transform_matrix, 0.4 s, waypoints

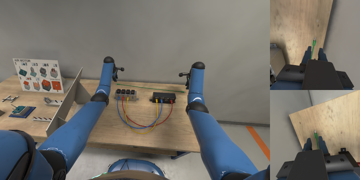R 729 -402 93, 16 -13 -98, -98 6 -17, 27. L 772 255 92, 26 -2 -97, 96 -7 26, 27. Base. Camera 110 7 660, 68 6 -73, 9 -100 0
right matrix: -0.079 -0.983 0.164 0.729 -0.989 0.058 -0.133 -0.402 0.122 -0.172 -0.977 0.093; gripper: 0.027
left matrix: 0.076 0.964 0.255 0.772 0.997 -0.073 -0.021 0.255 -0.002 0.256 -0.967 0.092; gripper: 0.027
base: 0.000 0.000 0.000

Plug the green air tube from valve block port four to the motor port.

right matrix: -0.091 -0.982 0.165 0.736 -0.989 0.069 -0.134 -0.390 0.121 -0.175 -0.977 0.045
left matrix: 0.071 0.963 0.259 0.779 0.997 -0.069 -0.020 0.246 -0.001 0.260 -0.966 0.045
